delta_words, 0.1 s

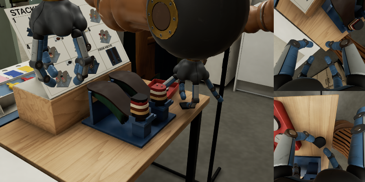R 187 513 946, -8 100 -2, 16 0 -99, 48, tips 0 -34 165, 141 0 162, 0 33 163, -145 0 158. L -182 261 636, 0 100 0, 58 0 82, 65, tips 0 42 179, 42 0 179, 0 -42 179, -42 0 179. Camera 529, 0 44 90, 100 1 0

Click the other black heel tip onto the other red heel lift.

R left 1 down 3 near 1 tipleft 1 open 1t500500498i504500496m500501499r499500500 L right 0 open 1t500499500i500500500m500500500r500500500
